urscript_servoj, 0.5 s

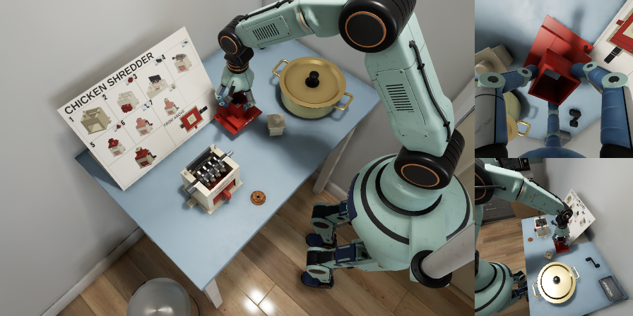R joints 21 25 99 3 49 11, 463 -177 116, 0 0 -100, 83 -55 0, 52, tips 0 -32 146, 31 18 146, -31 17 146. Torso joints 280. Base. Camera 318 470 961, 11 -47 -88, -98 -21 0
servoj([0.3598, 0.4317, 1.7244, 0.0609, 0.8574, 0.1914])
rq_move(161)
set_thumb([0.000, -0.032, 0.146])
set_index([0.031, 0.018, 0.146])
set_middle([-0.031, 0.017, 0.146])
set_torso([0.280])
set_base([0.000, 0.000, 0.0000])

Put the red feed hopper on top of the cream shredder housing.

servoj([0.2912, 0.3415, 1.5892, 0.0419, 1.0790, 0.2789])
rq_move(188)
set_thumb([0.000, -0.014, 0.139])
set_index([0.005, 0.006, 0.136])
set_middle([-0.004, 0.005, 0.135])
set_base([0.000, 0.000, 0.0001])
